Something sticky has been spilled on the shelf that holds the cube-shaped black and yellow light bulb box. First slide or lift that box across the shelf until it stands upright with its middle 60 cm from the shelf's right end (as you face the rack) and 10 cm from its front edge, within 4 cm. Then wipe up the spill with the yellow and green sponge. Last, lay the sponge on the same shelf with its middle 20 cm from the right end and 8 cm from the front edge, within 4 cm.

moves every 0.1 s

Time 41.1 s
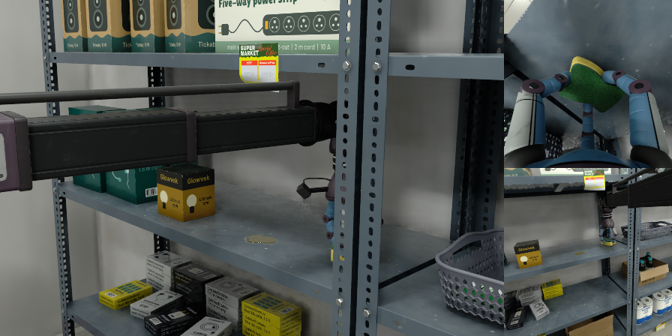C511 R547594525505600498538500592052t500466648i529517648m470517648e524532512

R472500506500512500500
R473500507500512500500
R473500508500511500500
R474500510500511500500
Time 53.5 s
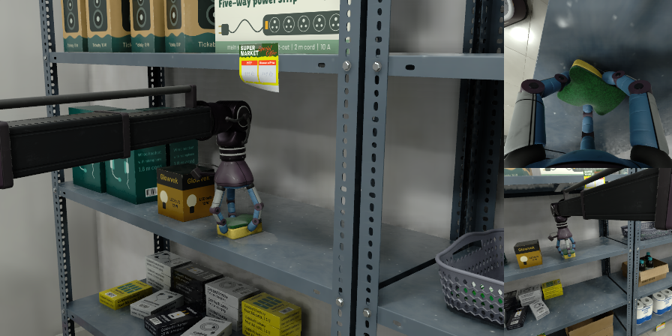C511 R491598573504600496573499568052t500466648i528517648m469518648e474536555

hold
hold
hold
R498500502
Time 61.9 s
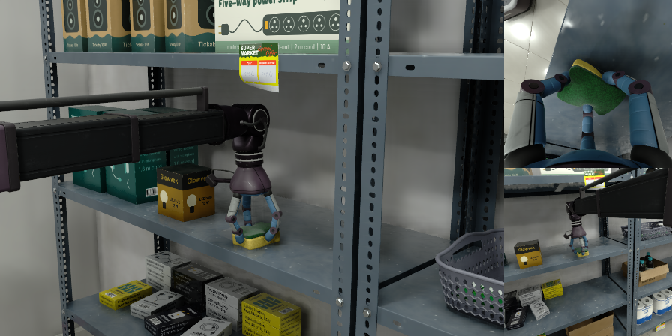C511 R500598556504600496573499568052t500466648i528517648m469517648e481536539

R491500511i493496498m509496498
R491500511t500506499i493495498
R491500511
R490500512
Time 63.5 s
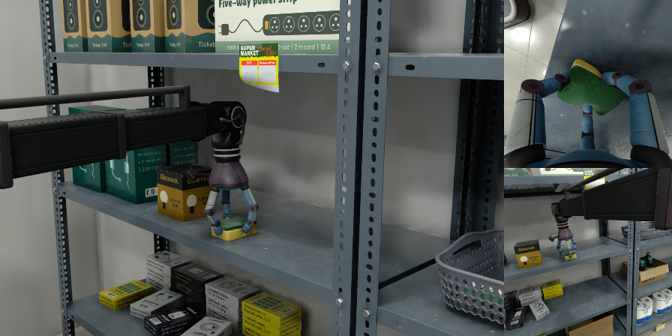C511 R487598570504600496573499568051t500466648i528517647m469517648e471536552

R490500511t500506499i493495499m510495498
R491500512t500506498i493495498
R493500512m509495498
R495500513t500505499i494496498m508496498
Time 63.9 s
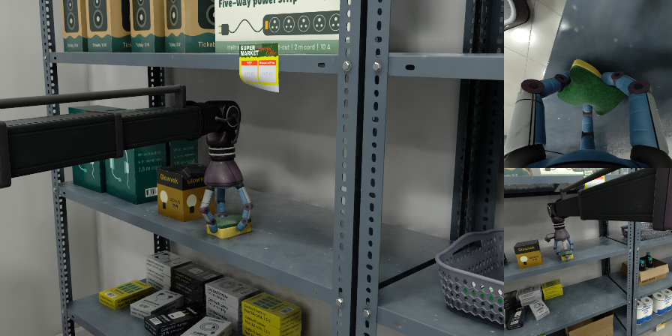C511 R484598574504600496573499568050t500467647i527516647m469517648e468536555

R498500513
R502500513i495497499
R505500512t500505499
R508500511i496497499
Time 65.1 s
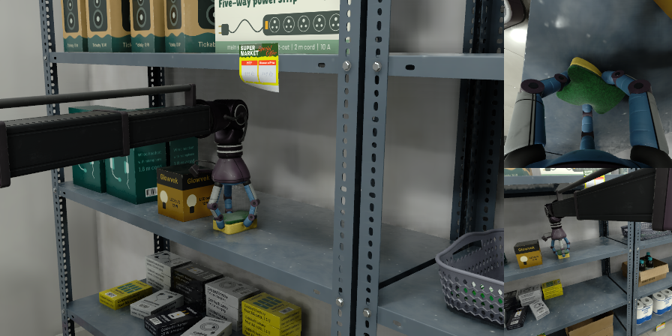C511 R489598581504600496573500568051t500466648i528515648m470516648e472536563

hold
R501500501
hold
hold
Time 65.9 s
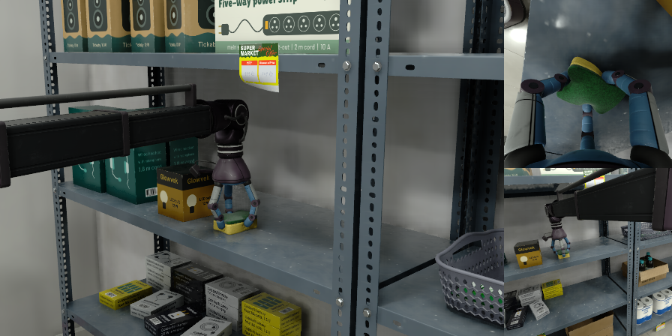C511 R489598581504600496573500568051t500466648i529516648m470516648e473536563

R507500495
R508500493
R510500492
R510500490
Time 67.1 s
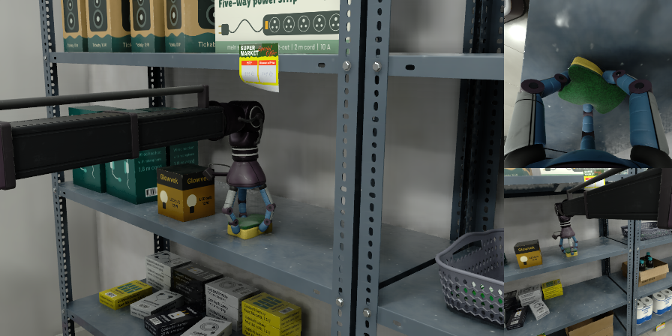C511 R498598572504600497573500568051t500466648i530516648m471517648e480536555

R510500489
R510500489
R510500490
R510500490
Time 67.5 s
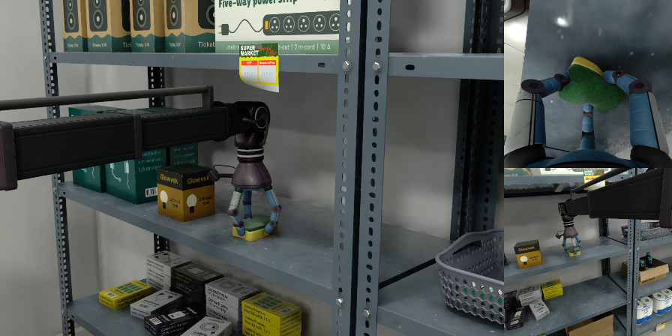C511 R501598568504600497573500568051t500466648i530516648m471517648e483536551

R511500489
R511500489
R511500489
R510500490
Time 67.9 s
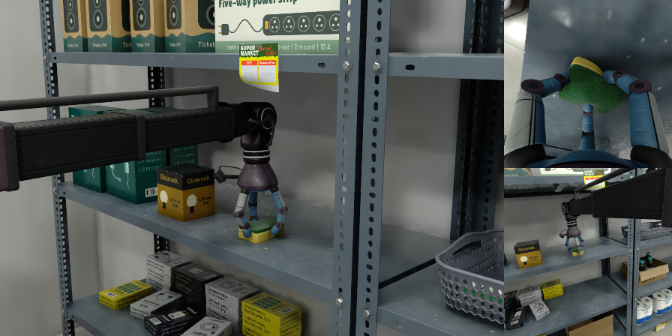C511 R504598565504600497573500568051t500466648i530516648m471517648e486536548

R510500490
R510500489
R510500488
R509500488
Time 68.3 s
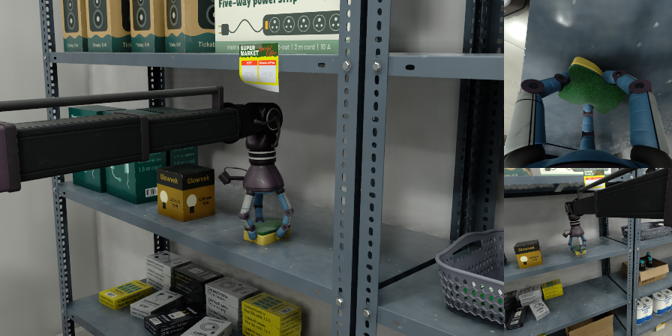C511 R507598561504600497573499568051t500466648i530516648m471517648e488536545

R509500489
R509500489
R509500488
R508500487
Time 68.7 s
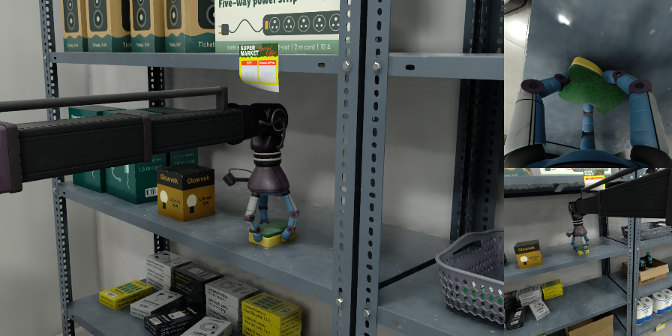C511 R510598558504600497573499568051t500466648i530516648m471517648e491536542

R508500488
R507500488
R507500488
R507500487
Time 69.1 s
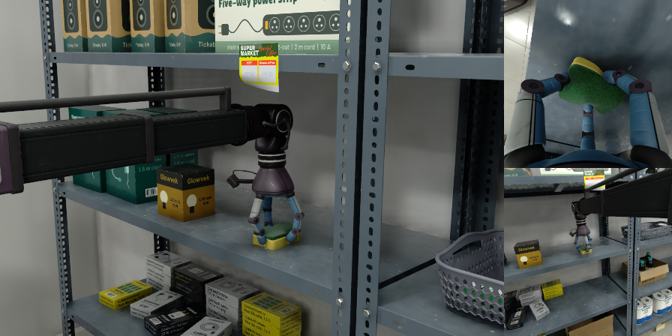C511 R512598554504600497573499568051t500466648i530516648m471517648e493536538

R508500487
R508500487
R508500488
R507500489
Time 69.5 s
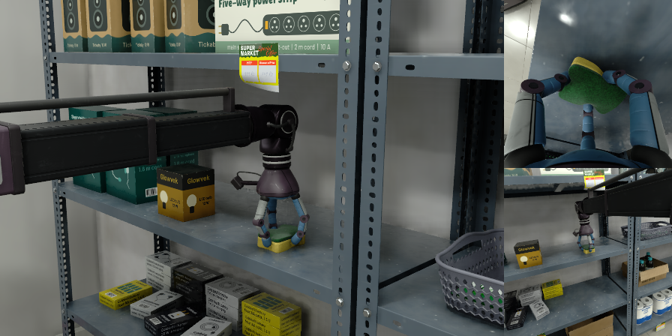C511 R515598550504600497573499568051t500466648i530516648m471517648e495536534

R506500491
R504500492
R503500494
hold
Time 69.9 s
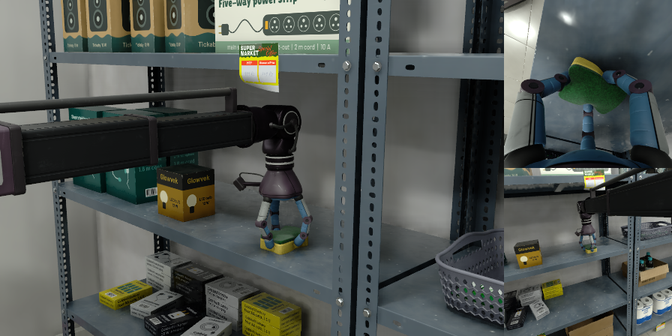C511 R516598547504600497573499568051t500466648i530516648m471517648e496536532

hold
hold
R499500499
R497500499
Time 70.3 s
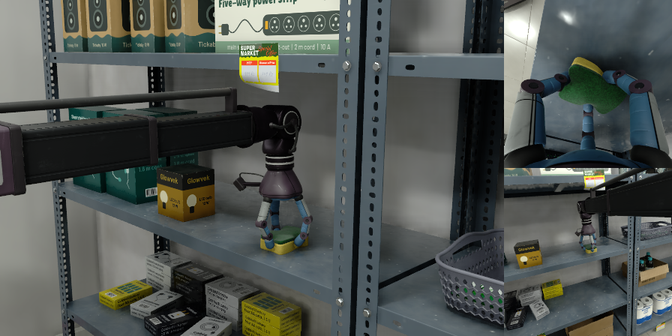C511 R516598547504600497573499568051t500466648i529517648m471517648e496536532

R495500499
R493500500
R489500500
R486500501
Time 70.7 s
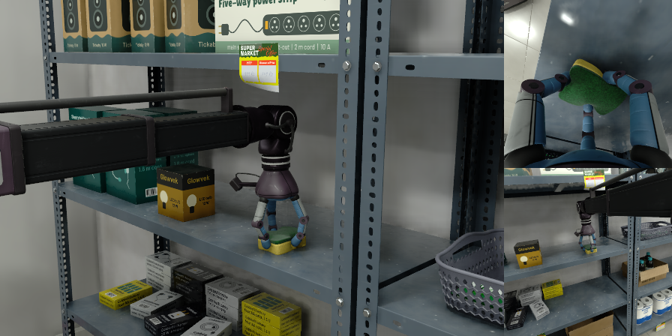C511 R513598547504600497573499568052t500467647i529517648m470518648e494536532

R485500502m506496498
R486500504
R487500506
R487500508t500505499i493495498m508495498
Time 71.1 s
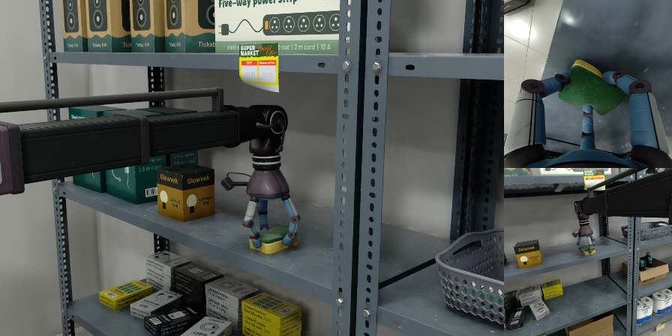C511 R509598549504600497573499568052t500467647i529517648m469518648e489536533

R488500510t500507498i491494497m510494497
R488500511m511494497
R489500511
R489500511t500507498i491494497m512494497
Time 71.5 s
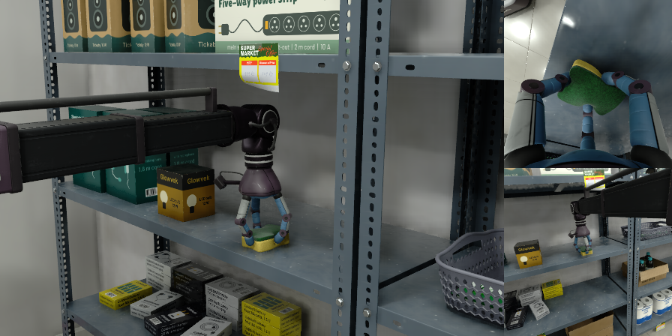C511 R505598552504600496573499568049t500468647i527516647m470517647e486536536

R489500511t500508498i490494497m512493497
R489500511
R489500512m511494497
R490500512t500505499i493496498m509496498
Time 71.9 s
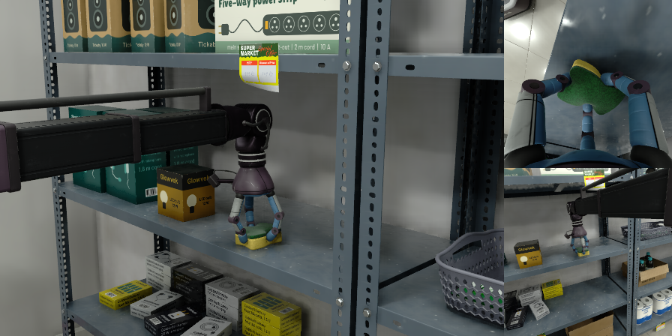C511 R501598556504600496573499568046t500469647i525515647m471516647e483536539

R490500512t500504499i495496499m508496498
R490500511i496497499m507497499
R490500511t500504499
R489500511t500504499m506497499
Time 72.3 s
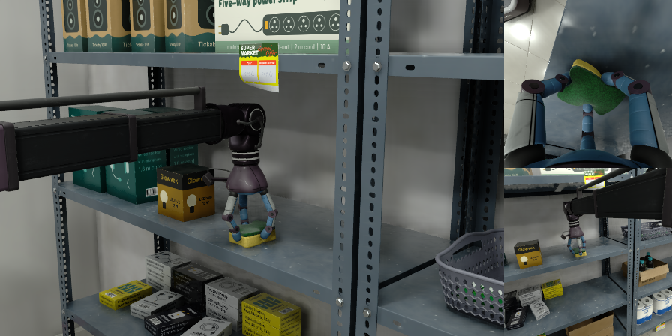C511 R498598559504600496573499568048t500468647i526516647m470516648e480536542

R489500512t500503499i496497499
R489500512
R489500512
R490500512t500505499i494496498m508496498
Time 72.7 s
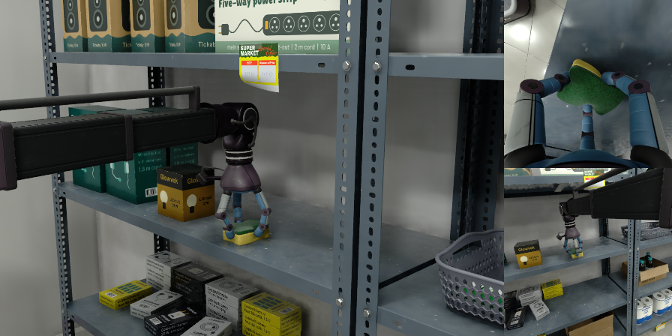C511 R494598563504600496573499568050t500466647i527516647m470517648e477536545

R490500512t500507498i492495497m510495497
R490500511t500508498i491494497m511494497
R490500511
R490500512t500509498i490494497m512494496
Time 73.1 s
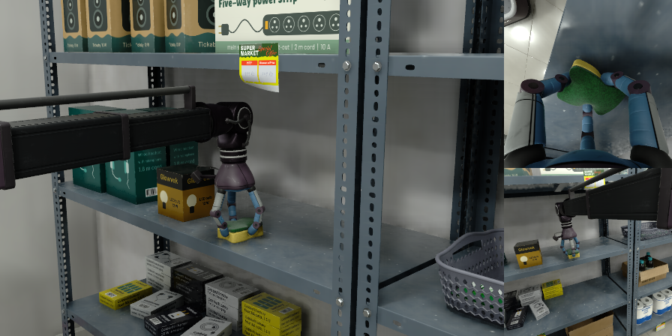C511 R491598567504600496573499568048t500468647i526515647m470516647e474536549

R490500512t500508498i491494497
R490500512t500506499i493495498m510495498
R490500512t500505499i494496498m508496498
R489500513t500504499i495497499m507497499
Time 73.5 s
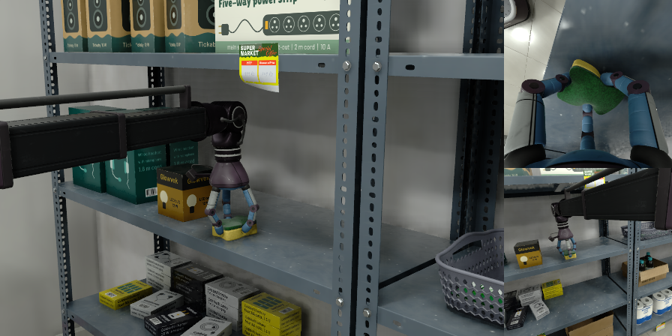C511 R488598570504600496573499568047t500468647i525515647m471516647e471536552

R490500513t500504499i496497499
R492500514m507497499
R497500514i496497499m507497499
R501500515t500504500
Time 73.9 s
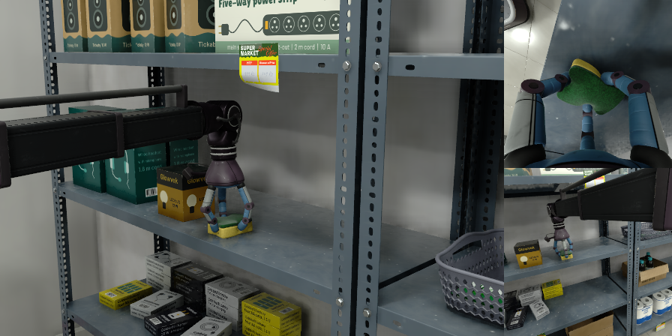C511 R485598575504600496573500568049t500467647i527515647m470516648e469536556

R506500514t500504499m507497498
R508500513i496498499
R509500510
R508500508
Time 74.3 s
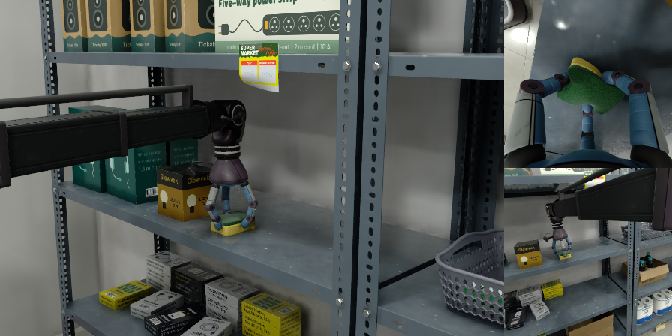C511 R488598579504600496573500568050t500466647i528515648m470516647e471536560

R506500506t500507499i493496498m508496498
R505500505t500509498i490495497m511495497
R504500504
Rt500508498
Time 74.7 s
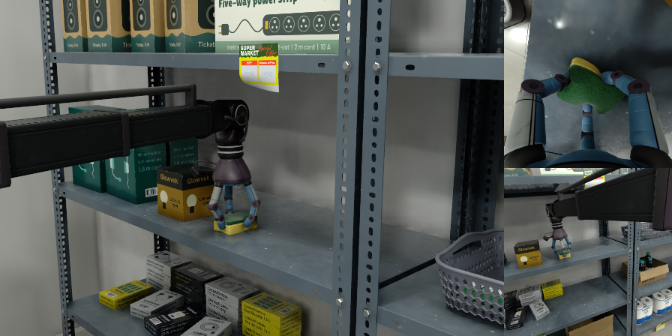C511 R489598580504600496573500568047t500467647i527515647m472515647e473536562

Rt500506498i493497498m508497498
Rt500505499m507497499
Ri494498499m506498499
Rt500505499i495498499
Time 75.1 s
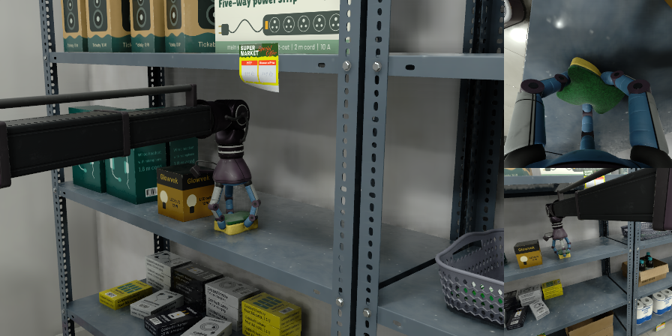C511 R489598580504600496573500568048t500466647i527515647m471515647e473536562

R502500500t500505499m506498499
R503500498i495498499
R505500496
R507500494
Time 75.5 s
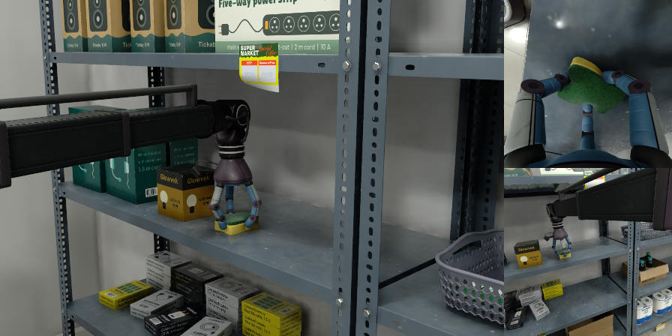C511 R490598579504600497573500568050t500466647i529516648m471516647e473536561

R509500491t500504499m505498499
R511500489m505497499
R512500489
R512500489
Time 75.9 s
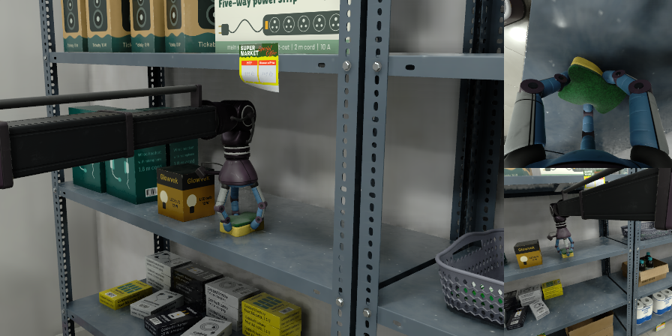C511 R493598576504600497573500568051t500466647i529516648m471517648e476536558

R511500489t500506499m506496498
R511500489i492496498
R512500489
R512500488
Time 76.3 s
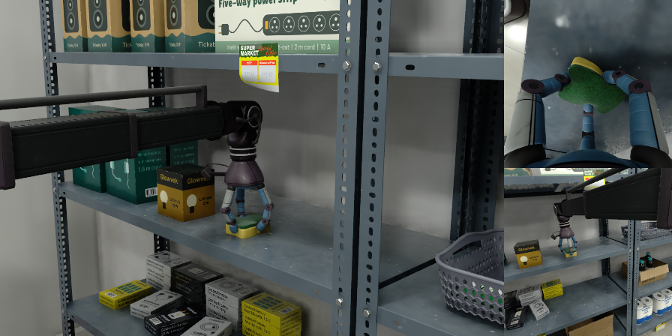C511 R497598573504600497573500568050t500467647i529516648m472517647e479536555

R511500488t500505499
R511500487i493497498
R511500488
R511500488m505497499
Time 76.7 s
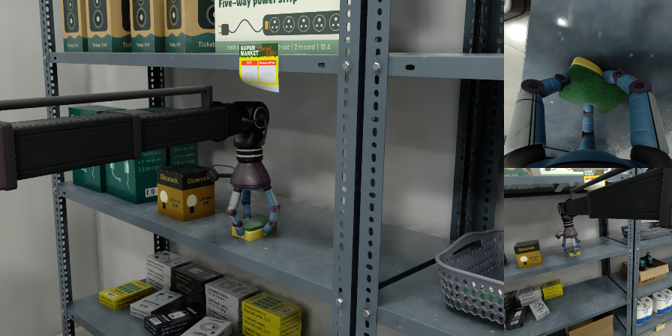C511 R500598569504600497573500568050t500467647i530516648m472517647e482536552

R511500488
R511500488i492496498m506496499
R511500488t500506499i491496498
R512500488
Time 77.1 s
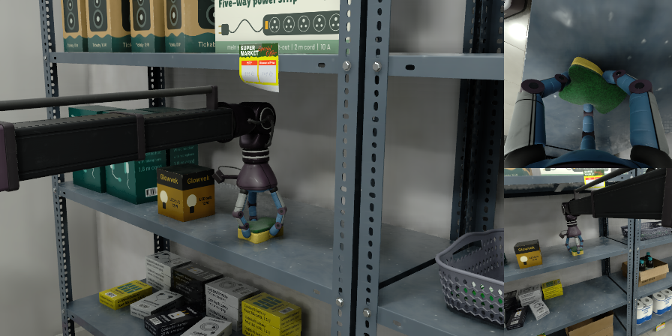C511 R504598565504600497573500568051t500467647i530516648m472517648e485536548

R512500488
R512500488t500505499i492496498
R511500488t500504499
R510500488m505496499
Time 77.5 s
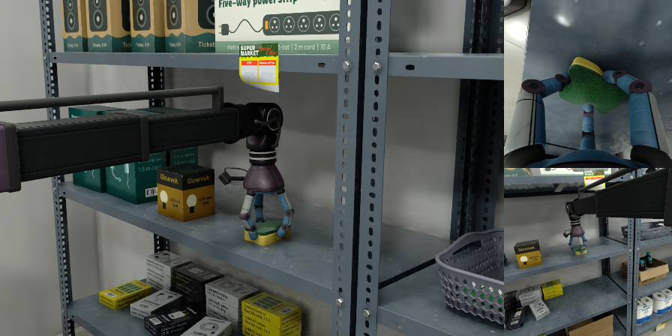C511 R507598561504600497573500568050t500467647i530516648m472517648e488536545

R510500488
R510500487i493497499
R509500487
R509500487
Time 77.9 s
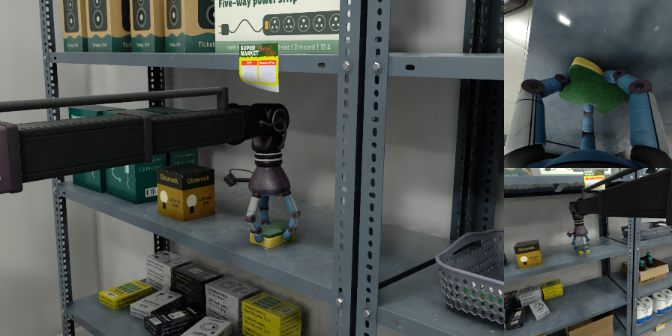C511 R510598557504600497573499568051t500467647i530517648m471518648e491536541

R509500486
R509500486t500504499
R508500486
R508500486
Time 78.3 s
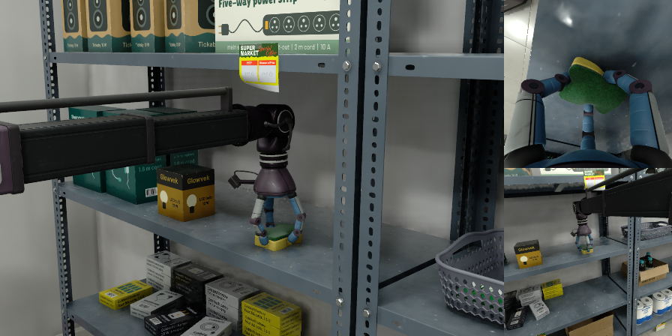C511 R513598552504600497573499568052t500466647i530517648m471518648e493536537

R508500486
R508500486
R507500487
R507500489
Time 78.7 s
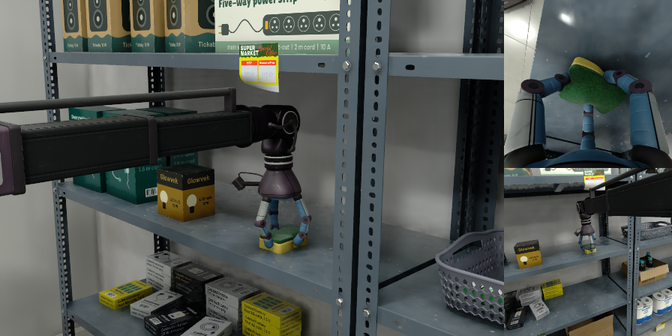C511 R515598548504600497573499568052t500466647i530517648m471518648e495536533

R506500491
R505500493
hold
hold
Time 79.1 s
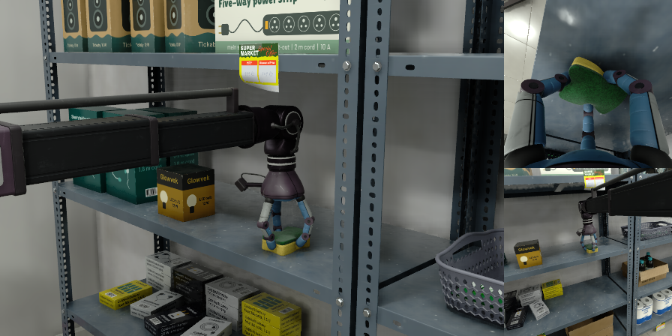C511 R517598546504600497573499568052t500466647i530517648m471518648e496536531

hold
R501499499
R501496499
R501492499e500492499
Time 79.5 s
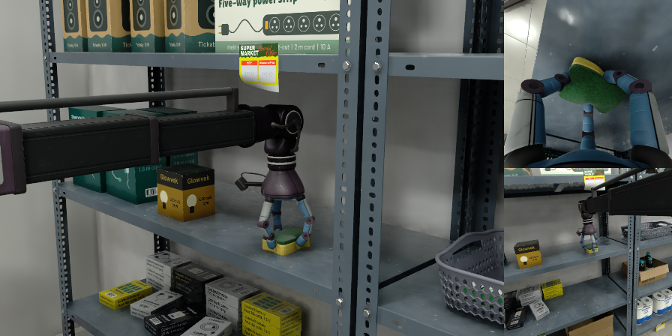C511 R517597546504600497573499568052t500466647i530517648m471518648e496536531

R501490499e500490499
R500492499e500492500
hold
Ri493496498
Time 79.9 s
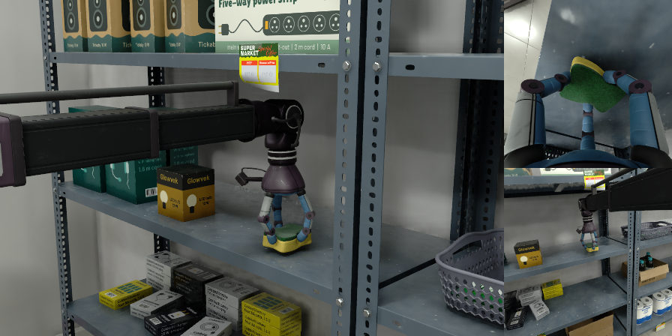C511 R517595546504600497573500568052t500466647i530517648m470517648e497533530

hold
hold
R501500498
R502500496
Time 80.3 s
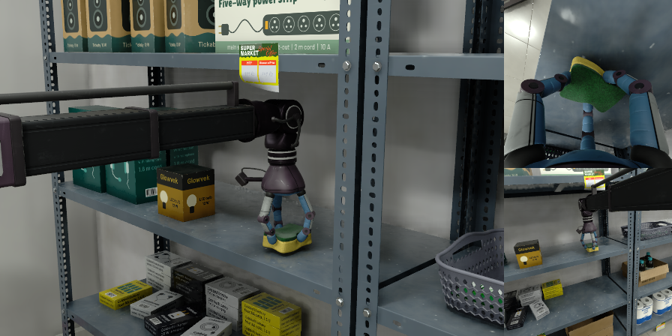C511 R517595545504600497573500568052t500466647i530517648m470517648e497533530

R503500493
R504500491
R505500488
R506500486
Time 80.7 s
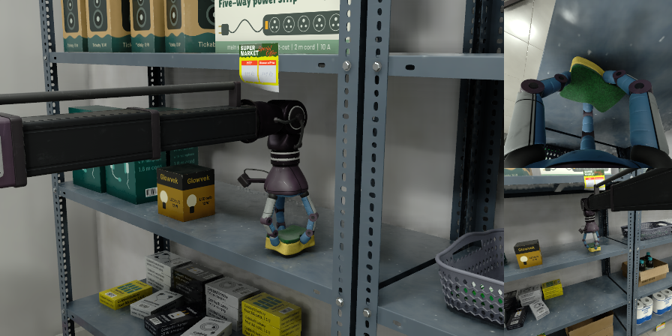C511 R518595542504600497573500568052t500466647i530517648m470517648e498533528

R506500484
R505500484
R504500485
R503500488
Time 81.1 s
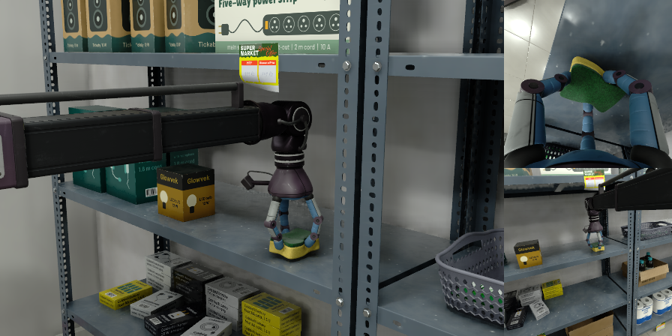C511 R520595536504600497573500568052t500466647i530517648m470517648e499533523

R503500491
R502500494
hold
hold
